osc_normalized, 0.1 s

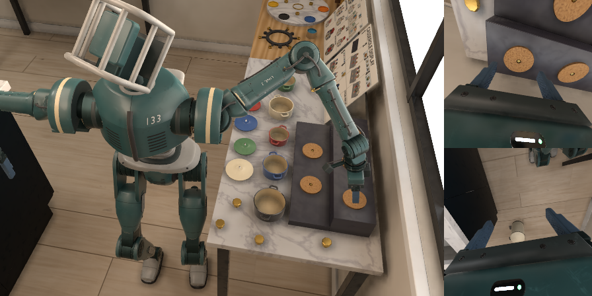R 275 -381 350, 0 0 -100, 0 100 0, 110. L 82 694 159, 1 25 -97, -100 6 0, 84. Base. Camera 877 322 1216, -66 -6 -75, -10 100 1

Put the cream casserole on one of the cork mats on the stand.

[0.000, 0.000, 0.000, 0.000, 0.000, 0.000, -1.00, 0.008, -0.039, 0.019, -0.025, 0.006, -0.102, -0.50, 0.000, 0.000, 0.000]
